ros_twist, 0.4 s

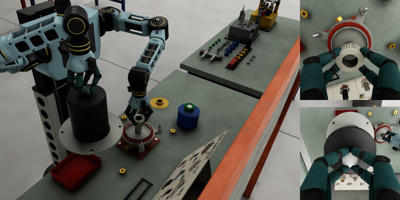R 419 -261 448, 0 0 -100, 1 100 0, 3, tips 18 -9 130, 19 10 128, -19 9 127, -19 -9 127. L 442 -3 153, 0 0 -100, 43 90 0, 33, tips 19 27 130, 19 -23 130, -19 -26 131, -19 23 130. Base. Camera 971 -743 953, -43 67 -61, 83 56 3

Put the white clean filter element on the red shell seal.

right_twist: {linear: {x: 0.000, y: 0.000, z: 0.000}, angular: {x: 0.00, y: 0.00, z: 0.00}}
right_gripper: {position: 0.000}
right_thumb: {thumb_x: 0.000, thumb_y: 0.000, thumb_z: 0.000}
right_index: {index_x: 0.000, index_y: 0.000, index_z: 0.000}
right_middle: {middle_x: 0.000, middle_y: 0.000, middle_z: 0.000}
right_ring: {ring_x: 0.000, ring_y: 0.000, ring_z: 0.000}
left_twist: {linear: {x: -0.002, y: -0.001, z: -0.088}, angular: {x: 0.00, y: 0.00, z: 0.00}}
left_gripper: {position: 0.020}
left_thumb: {thumb_x: 0.000, thumb_y: 0.000, thumb_z: 0.000}
left_index: {index_x: 0.000, index_y: 0.000, index_z: 0.000}
left_middle: {middle_x: 0.000, middle_y: -0.003, middle_z: 0.000}
left_ring: {ring_x: 0.000, ring_y: 0.000, ring_z: 0.000}
cmd_vel: {linear: {x: 0.000, y: 0.000}, angular: {z: 0.000}}
